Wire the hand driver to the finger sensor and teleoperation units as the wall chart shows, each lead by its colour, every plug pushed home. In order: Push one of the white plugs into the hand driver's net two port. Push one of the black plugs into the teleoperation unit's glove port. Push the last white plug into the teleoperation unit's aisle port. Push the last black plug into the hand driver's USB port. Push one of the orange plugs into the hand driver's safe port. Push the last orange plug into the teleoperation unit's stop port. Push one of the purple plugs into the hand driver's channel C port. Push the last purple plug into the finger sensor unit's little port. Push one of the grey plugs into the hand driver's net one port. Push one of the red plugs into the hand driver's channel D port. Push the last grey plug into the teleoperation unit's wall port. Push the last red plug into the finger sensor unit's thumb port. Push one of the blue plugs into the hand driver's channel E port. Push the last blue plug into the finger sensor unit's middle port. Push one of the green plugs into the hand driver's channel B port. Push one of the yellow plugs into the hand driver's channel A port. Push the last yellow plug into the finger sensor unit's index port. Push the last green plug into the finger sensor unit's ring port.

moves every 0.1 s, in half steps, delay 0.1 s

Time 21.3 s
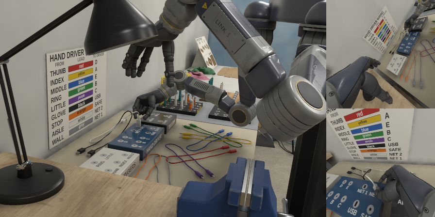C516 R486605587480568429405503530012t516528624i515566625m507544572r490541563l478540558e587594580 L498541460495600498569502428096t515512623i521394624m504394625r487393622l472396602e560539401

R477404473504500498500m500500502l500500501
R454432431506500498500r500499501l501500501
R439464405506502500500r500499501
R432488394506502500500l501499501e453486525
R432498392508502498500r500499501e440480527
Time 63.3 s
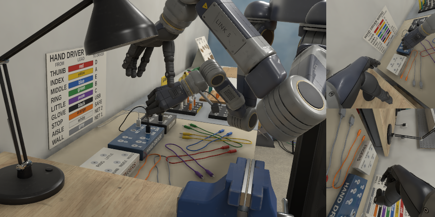C516 R498585524440567544441500420012t517528607i517565608m506544574r490540566l478539560e584595567 L498541459495600498569502428096t515512623i521394624m504394625r487393622l472396602e560539401

R499508450498438496500t500501500
R497506450498438496500t500503501m500500501
R495506450498438496500t500504500
R493508450498438496500t501504498i501495498m500500499r500500499l501500499
R493506448498438496500t500502500i500500499m500501500r500500501l501500500
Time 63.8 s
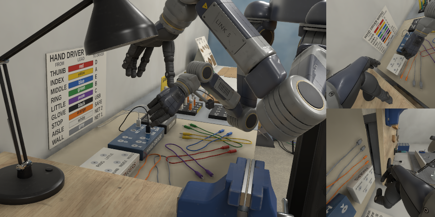C516 R497588507428570504495501400011t517528607i518564608m506543574r490540566l478539560e582595566 L498541459495600498569502428096t515512623i521394624m504394625r487393622l472396602e560539401

R493506446498438496500i500501500r500500501
R493508444500438496500m500500501r500500501
R493510444500438498500
R493516442500438498500
R493526442502438496500
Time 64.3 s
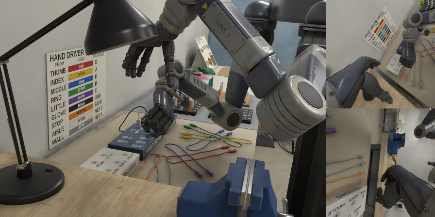C516 R495591488443572460557500418009t517530607i518564608m506543575r490540566l479539560e560591559 L498541459495600498569502428096t515512623i521394624m504394625r487393622l472396602e560539401

R491540445502438498500
R492556454502440498500
R496572470502452498500
R497578488502466498500
R500564498500482500500
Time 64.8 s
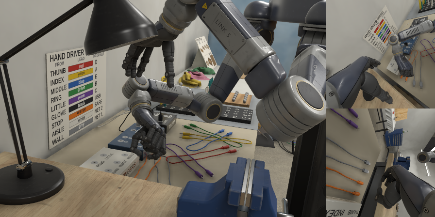C516 R493604474470574440589500455009t517530607i518564608m506543575r490540566l479539560e545583553 L498541459495600498569502428096t515512623i521394624m504394625r487393622l472396602e560539401

R502542502
R504520502
hold
hold
hold
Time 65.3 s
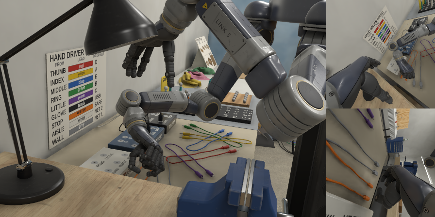C516 R494614474475574438593500463009t517530607i518564608m506543575r490540566l479539560e544582552 L498541459495600498569502428096t515512623i521394624m504394625r487393622l472396602e560539401

R498514502500502500500
R496530502500504500500
R496540500502506500500
R498544500
R500534500500502502500
